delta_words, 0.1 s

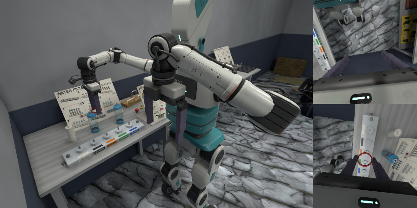R -346 459 788, 0 100 0, -66 0 75, 58. L 15 330 435, 0 100 0, 65 0 -76, 128. Base. Camera 1516, -1 48 88, 100 2 0

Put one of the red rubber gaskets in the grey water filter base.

R right 0 tipaway 0 close 3 L right 0 B544500500
